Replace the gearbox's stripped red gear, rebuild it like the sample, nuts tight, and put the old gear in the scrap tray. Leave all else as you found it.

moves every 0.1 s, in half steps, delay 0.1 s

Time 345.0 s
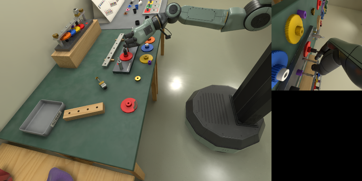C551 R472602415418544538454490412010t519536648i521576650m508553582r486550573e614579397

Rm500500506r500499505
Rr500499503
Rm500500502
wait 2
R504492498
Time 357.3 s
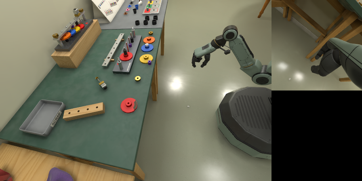C551 R586678435501600499402501520016t519531648i520580650m508553589r487548580e670676396

R500522500e499524502
R500530500e500532500
R500540500e501538498
R500550500e505542496
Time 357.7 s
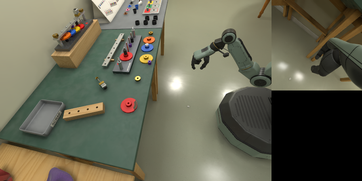C551 R586684435501600499402501520016t519531648i520580650m508553589r487548580e670681396

R500552500e505542496
R500544500e502542497
R500538500e500540500
R500538500e500540500
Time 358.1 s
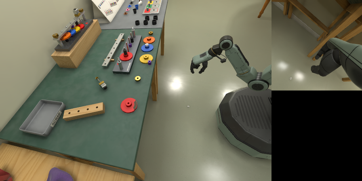C551 R586695435501600499402501520016t519531648i520580650m508553589r487548580e671690395

R500540500e501540498
R500540500e500540500
R500540500e500540500
R500538500e500540500
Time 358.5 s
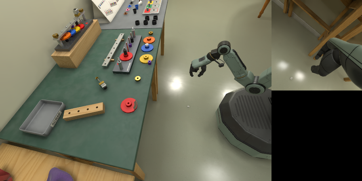C551 R586704435501600499402501520016t519531648i520580650m508553589r487548580e671699395

R500540500e500540500
R500538500e500540500
R500538500e500540500
R498540499e500540500
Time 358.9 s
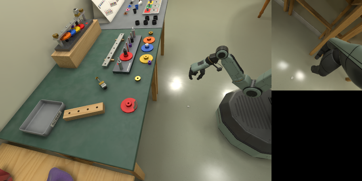C551 R586713435501600499402501520016t519531648i520580650m508553589r487548580e671708395

R498540499e500540500
R500538500e500540500
R500538500e500540500
R500540500e501540498
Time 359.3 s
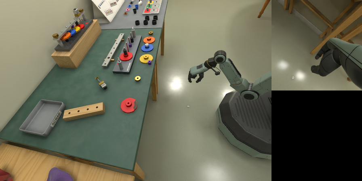C551 R586722435501600499402501520016t519531648i520580650m508553589r487548580e671717395

R500538500e500538500
R500538500e500538500
R500534500e499538502
R500528500e495538504
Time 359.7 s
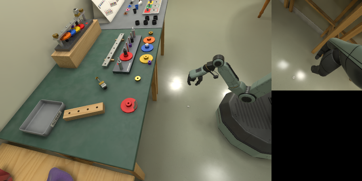C551 R586730435501600499402501520016t519531648i520580650m508553589r487548580e671726395

R500516500e495526504
R500506500
hold
hold
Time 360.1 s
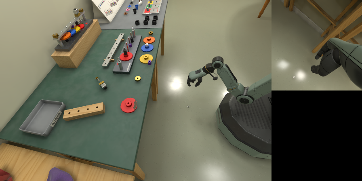C551 R586733435501600499402501520016t519531648i520580650m508553589r487548580e670731396

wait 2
Ri500501500
Rt500495501i499507501
Rt500482503i499521503
Rt500467501i499535500
Rt500463498i500534497
